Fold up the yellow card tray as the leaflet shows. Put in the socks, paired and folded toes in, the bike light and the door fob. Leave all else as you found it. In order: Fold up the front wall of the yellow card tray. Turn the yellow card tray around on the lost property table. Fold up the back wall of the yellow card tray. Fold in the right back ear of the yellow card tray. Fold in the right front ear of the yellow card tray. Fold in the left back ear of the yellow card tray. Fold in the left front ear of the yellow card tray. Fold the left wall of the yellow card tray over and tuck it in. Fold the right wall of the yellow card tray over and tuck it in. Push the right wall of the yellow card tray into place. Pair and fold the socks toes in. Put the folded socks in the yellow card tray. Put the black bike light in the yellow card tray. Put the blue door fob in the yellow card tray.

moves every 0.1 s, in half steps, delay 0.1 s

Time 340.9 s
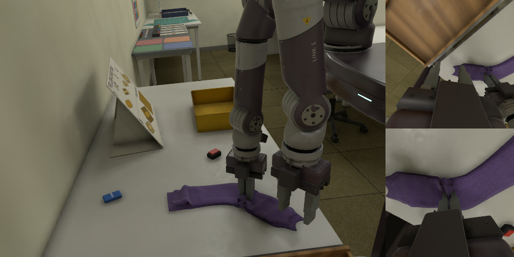C527 R527639415500600499410500545008e541514424 L545613369500600500433500574046e544486369

R502504502500500500497
hold
R502506502
hold
R502504502
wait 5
R500490502
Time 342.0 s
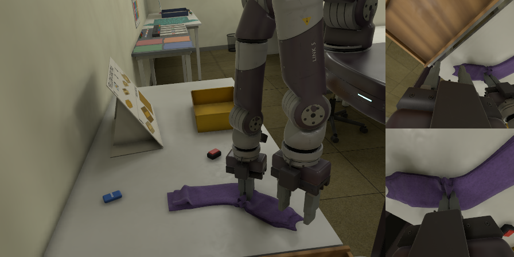C527 R527639415500600499410500545007e541514424 L545613369500600500433500574046e544486369

R500480502
R498470502
R496462504
R492456502
R492454502502500500500
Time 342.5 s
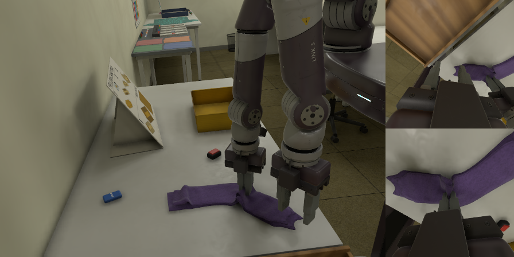C527 R526632415500600499410500545007e542506425 L545613369500600500433500574046e544486369

R488454502
R486454504
R480450503
R476446501
R472446503
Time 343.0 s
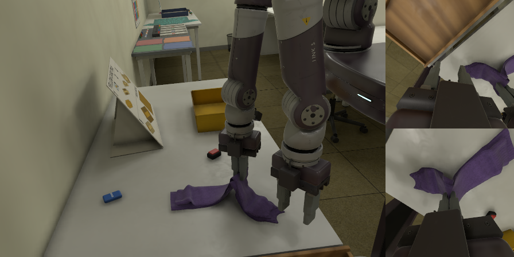C527 R522620415500600500410500545007e544496428 L545613369500600500433500574046e544486369

R470450505
R466452505
R464458505
R464462505
R464468507
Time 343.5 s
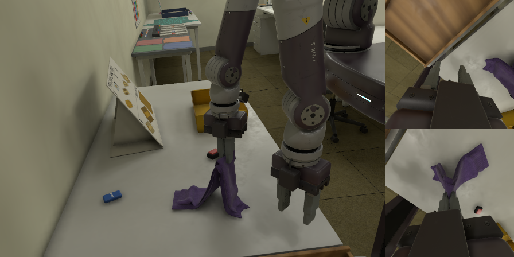C527 R512607417500600500410500544007e544489433 L545613369500600500433500574046e544486369

R460472507
R458476509
R460480507
R466482505
R470486503
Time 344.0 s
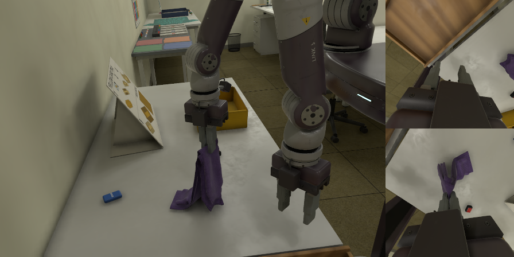C527 R502601418500600500410500545007e541489436 L545613369500600500433500574046e544486369

R474488501
R486494502
hold
hold
hold
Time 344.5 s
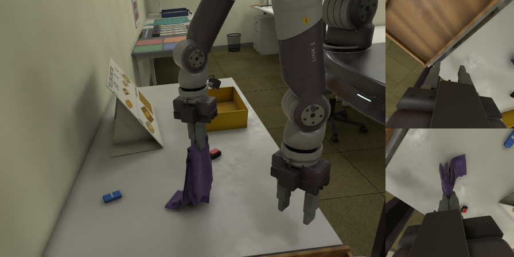C527 R498600419500600500410500544007e540490437 L545613369500600500433500574046e544486369

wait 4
R498496510
R493494520
R493494526
R493496526
R493498530
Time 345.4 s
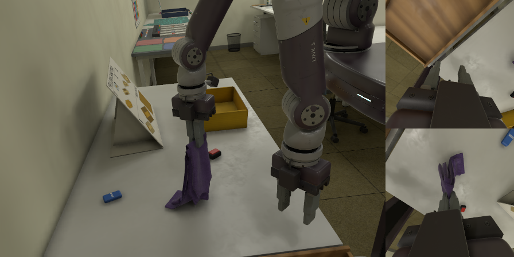C527 R496599423500600500410500544007e539489440 L545613369500600500433500574046e544486369

R495498532
R499502532
R505506528
R518512512
R528518495
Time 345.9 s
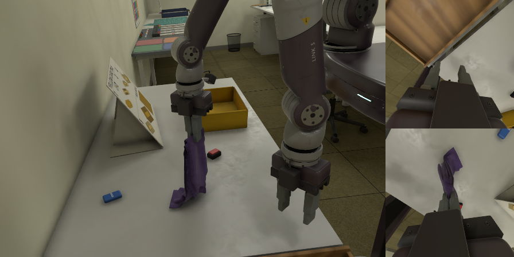C527 R496600430500600500410500545007e539489443 L545613369500600500433500574046e544486369

R534522485
R534524483
R536524483
R534524485
R534524485
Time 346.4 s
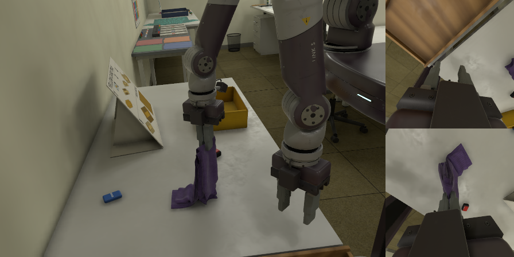C527 R505607425500600500410500544007e540491439 L545613369500600500433500574046e544486369

R534526485
R536526485
R536528485
R534530485
R534532487
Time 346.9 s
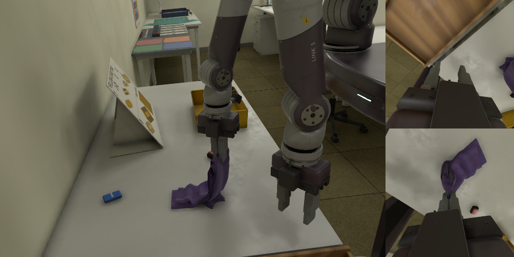C527 R513614421500600500410500545007e541495434 L545613369500600500433500574046e544486369

R532530487
R530530487
R530530487
R528530487
R526528489
